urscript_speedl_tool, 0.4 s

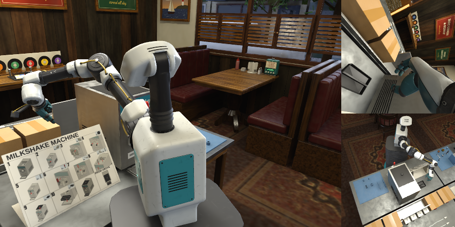R -572 489 1120, 36 85 39, -71 -2 70, 34, tips 15 23 125, 24 71 125, 6 71 125, -10 40 66, -21 39 59. Base. Camera 759, 1 36 93, 100 -3 0

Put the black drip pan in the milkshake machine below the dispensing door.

speedl(in_tool([0.045, -0.003, 0.072, 0.00, 0.00, 0.00]), a=5)
rq_move(163)
set_thumb([0.000, 0.000, 0.000])
set_index([0.000, 0.000, 0.000])
set_middle([0.000, 0.000, 0.000])
set_ring([0.000, 0.000, 0.000])
set_little([0.000, 0.000, 0.000])
set_base([0.000, 0.000, 0.000])
